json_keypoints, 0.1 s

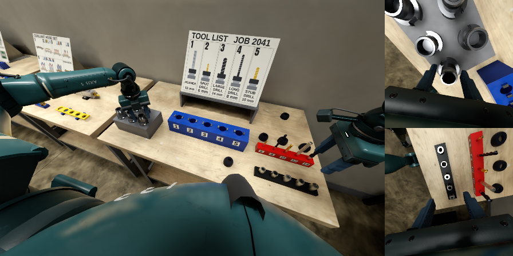R 389 -294 991, 0 0 -100, 100 -6 0, 60. L 454 378 915, 0 0 -100, 65 -76 0, 50. Base. Head 17 48. Camera 104 23 1333, 63 19 -75, 29 -96 0
{"right": {"points": [389.0, -293.7, 1110.8, 349.2, -291.2, 990.7, 429.1, -296.1, 990.8]}, "left": {"points": [454.0, 378.4, 1035.2, 476.9, 351.8, 915.2, 431.4, 405.2, 915.1]}, "base": [0.0, 0.0, 0.000], "head": [0.296, 0.846]}

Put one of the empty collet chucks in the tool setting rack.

{"right": {"points": [389.1, -293.4, 1111.1, 349.3, -290.9, 991.0, 429.2, -295.9, 991.1]}, "left": {"points": [454.0, 378.4, 1035.2, 463.9, 367.0, 915.2, 444.4, 389.9, 915.2]}, "base": [0.0, -0.1, 0.000]}
